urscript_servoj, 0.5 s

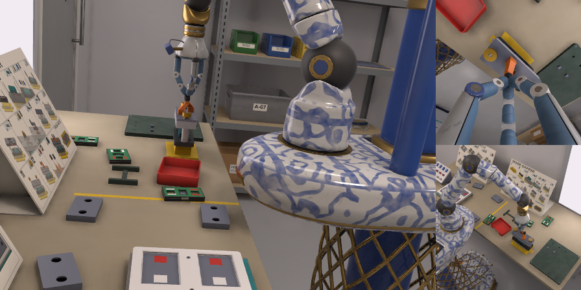R joints 41 29 -26 103 16 51 8, 281 -399 177, 0 0 -100, 14 -99 0, 0, tips 0 -8 147, 6 3 148, -6 4 147. Torso joints 577. Base. Camera 490 927 426, -22 -93 -29, -97 19 12
servoj([0.7070, 0.5107, -0.4597, 1.7994, 0.2801, 0.8978, 0.1418])
rq_move(255)
set_thumb([0.000, -0.008, 0.147])
set_index([0.006, 0.003, 0.148])
set_middle([-0.006, 0.004, 0.147])
set_torso([0.577])
set_base([0.000, 0.000, 0.0000])

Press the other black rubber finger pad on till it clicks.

servoj([0.7096, 0.5371, -0.4500, 1.7989, 0.2927, 0.8750, 0.1400])
set_thumb([0.000, -0.002, 0.145])
set_index([-0.001, 0.000, 0.144])
set_middle([-0.001, 0.000, 0.144])
